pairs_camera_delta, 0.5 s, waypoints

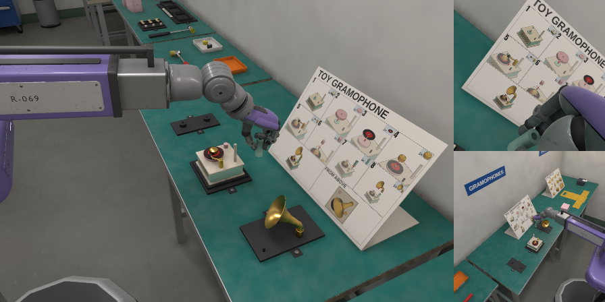R 82 -17 869, 1 79 62, 94 -23 27, 10, tips 15 35 121, 24 61 122, 6 59 123, -8 30 69, -17 31 61. Base. Camera 692, -1 -79 -62

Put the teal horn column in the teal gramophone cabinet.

position x=-60 y=-38 z=+53 rotation rx=+0.1 ry=-2.9 rz=-2.0 grip=-10 thumb thumb_x=+0 thumb_y=+4 thumb_z=-2 index index_x=+0 index_y=-2 index_z=+0 middle middle_x=+0 middle_y=-2 middle_z=-1 ring ring_x=+0 ring_y=+0 ring_z=-1 little little_x=+1 little_y=+0 little_z=+1 | base forward=+0 left=+0 turn_left=+0.0
